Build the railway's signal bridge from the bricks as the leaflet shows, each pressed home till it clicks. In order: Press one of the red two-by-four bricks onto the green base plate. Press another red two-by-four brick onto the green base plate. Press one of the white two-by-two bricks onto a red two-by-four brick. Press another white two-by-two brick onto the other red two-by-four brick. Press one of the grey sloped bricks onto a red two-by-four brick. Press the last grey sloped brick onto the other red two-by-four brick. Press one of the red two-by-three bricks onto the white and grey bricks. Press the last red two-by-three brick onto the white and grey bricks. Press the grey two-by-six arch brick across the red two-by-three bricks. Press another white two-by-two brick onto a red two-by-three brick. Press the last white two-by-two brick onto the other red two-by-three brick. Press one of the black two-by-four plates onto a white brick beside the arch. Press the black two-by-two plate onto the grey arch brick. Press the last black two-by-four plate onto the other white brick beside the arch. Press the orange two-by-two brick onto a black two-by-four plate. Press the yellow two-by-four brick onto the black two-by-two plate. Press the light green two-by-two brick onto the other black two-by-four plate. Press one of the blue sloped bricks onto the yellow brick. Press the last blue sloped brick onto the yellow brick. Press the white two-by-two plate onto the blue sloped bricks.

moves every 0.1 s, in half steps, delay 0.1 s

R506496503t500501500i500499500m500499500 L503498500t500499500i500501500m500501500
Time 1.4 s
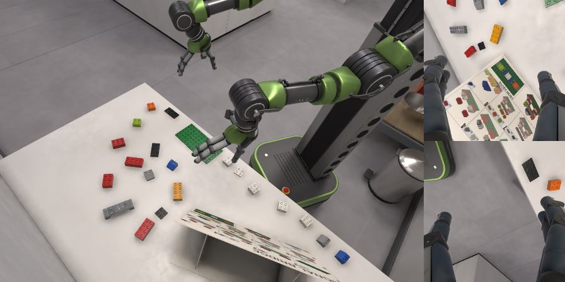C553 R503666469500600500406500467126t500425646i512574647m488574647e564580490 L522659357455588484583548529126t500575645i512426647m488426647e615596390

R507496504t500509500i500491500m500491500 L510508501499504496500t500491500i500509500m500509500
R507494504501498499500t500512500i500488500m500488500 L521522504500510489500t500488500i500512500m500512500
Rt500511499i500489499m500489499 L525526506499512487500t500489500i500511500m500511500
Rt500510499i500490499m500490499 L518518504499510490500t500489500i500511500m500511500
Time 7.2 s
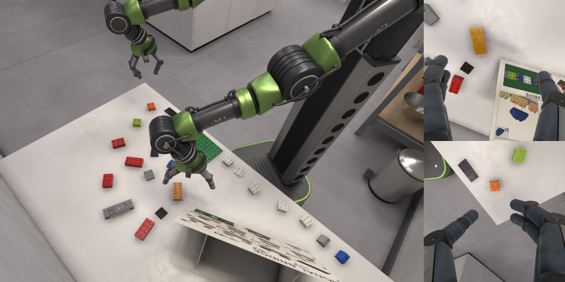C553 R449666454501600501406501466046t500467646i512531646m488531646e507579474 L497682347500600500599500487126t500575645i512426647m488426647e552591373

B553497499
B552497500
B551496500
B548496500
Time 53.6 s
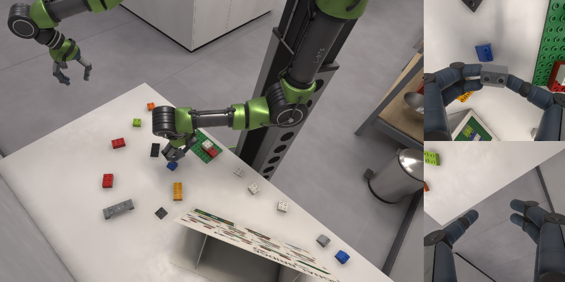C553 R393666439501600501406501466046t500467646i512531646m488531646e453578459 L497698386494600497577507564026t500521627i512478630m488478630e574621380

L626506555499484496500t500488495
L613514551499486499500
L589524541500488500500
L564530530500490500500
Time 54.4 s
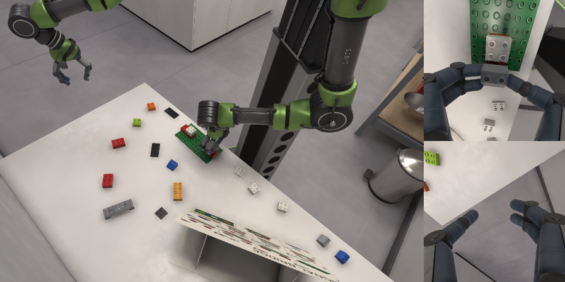C553 R394666439501600501406501466046t500467646i512531646m488531646e453578459 L524703398496600494569507572026t500521628i512479630m488478629e594616375

hold
L503504500501500499500
L503510500503498497500
L503518500
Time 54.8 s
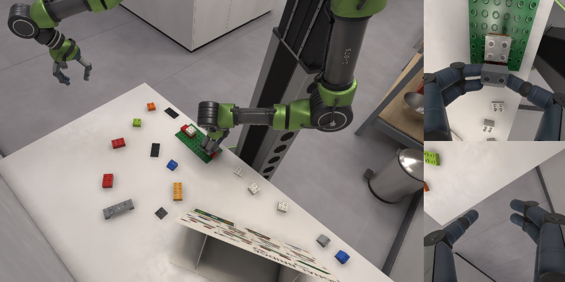C553 R394666439501600501406501466046t500467646i512531646m488531646e453578459 L525704398497600495568505573026t500521628i512479630m488478629e594616375

L500522500
L499522501
L499520501
L501516501
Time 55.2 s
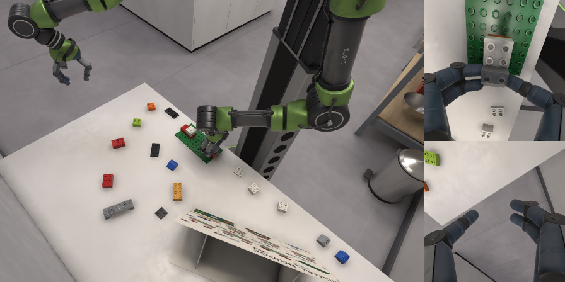C553 R393666439501600501406501466046t500467646i512531646m488531646e453578459 L524708398498600496568504573026t500521628i512479630m488478629e592617376

L501512501
L501508501
hold
hold
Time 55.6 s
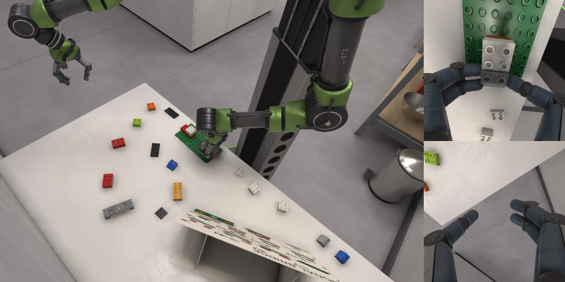C553 R394666439501600501406501466046t500467646i512531646m488531646e453578459 L524709398498600496568505573026t500521628i512479630m488478629e591617376

Lt500489496i500512495
hold
L503502500
L503508500
L503516500501500501500
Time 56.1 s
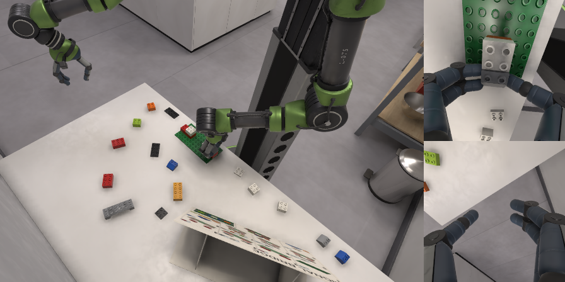C553 R394666439501600501406501466046t500467646i512531646m488531646e453578459 L524709398498600496568505573026t500521628i512479630m488478629e591617376

L503522500
L503524500
Lt500487493i500510496m500510497
hold
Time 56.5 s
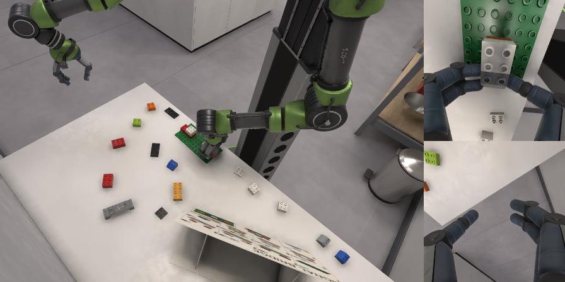C553 R394665439501600501406501466046t500467646i512531646m488531646e453578459 L524711398497600497568504573026t500521627i512479629m488478628e591617376

hold
L503516500
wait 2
L503506500t500494498i500506499m500506499
L503498500t500500501i500501500m500501500
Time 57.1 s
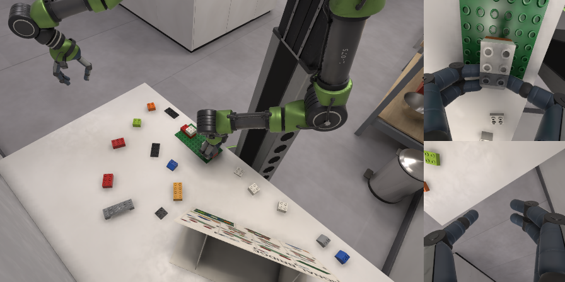C553 R394665439501600501406501466046t500467646i512531646m488531646e453578459 L524711398497600497568505573026t500520626i512478628m488478629e591617376

L503496500t500501500i500499500m500499500
L503494500t500502500i500498500m500498500
L503492500t500503500i500497500m500497500
L503486500t500507500i500494500m500494500
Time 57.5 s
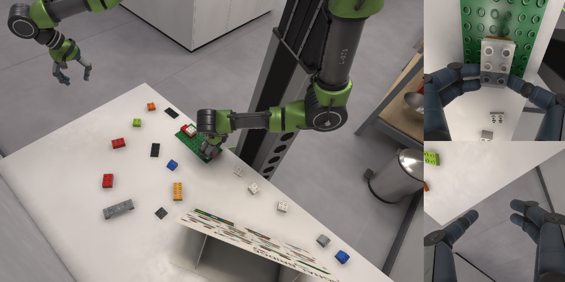C553 R393666439501600501406501466046t500467646i512531646m488531646e453578459 L524710398497600497568504573032t500523627i512475629m488475629e591617376

L501476501t500508502i500494501m500495501
L503462500m500496501
L510446493501500499500t500503502i500498501
L517438483504500496500i500499501
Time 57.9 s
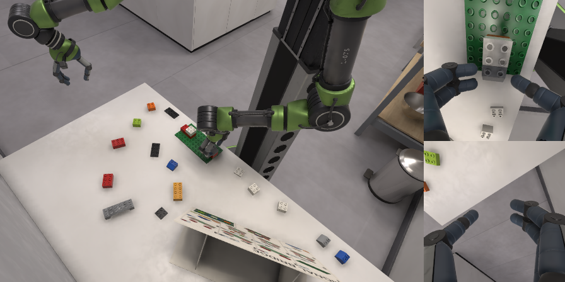C553 R393666439501600501406501466046t500467646i512531646m488531646e453578459 L525704398497600497568504573044t500531628i512470630m488470630e594616376

L521450479t500501501
L521468479504500496500
L517486486503500497500
hold
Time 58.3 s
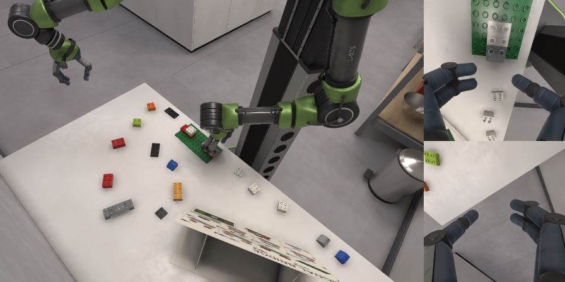C553 R394665439501600501406501466046t500467646i512531646m488531646e453578459 L528697394500600500568500573046t500532629i512469630m488470630e598615378

hold
hold
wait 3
L500502500
hold
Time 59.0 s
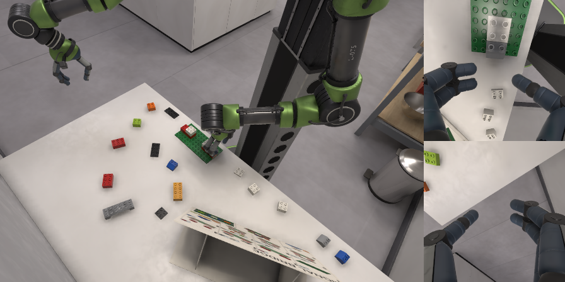C553 R394666439501600501406501466046t500467646i512531646m488531646e453578459 L528698394500600500568500573046t500532629i512469630m488470630e598614379

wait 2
Lm500499501
Lt500506506i500495506m500494506
Lt500519514i500481514m500481514
Lt500533516i500467516m500467516
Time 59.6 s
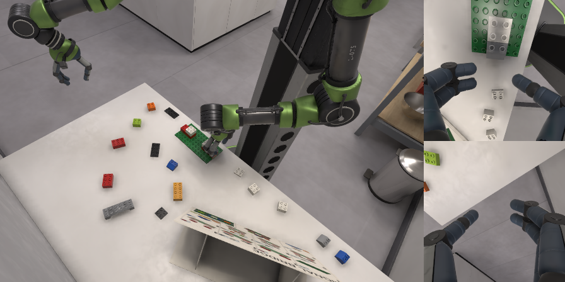C553 R394666439501600501406501466046t500467646i512531646m488531646e453578459 L528698394500600500568500573053t500536633i512466634m488465634e598615379

Lt500532510i500465509m500465509
hold
Lt500510499i500490499m500490499
Lt500506499m500497500
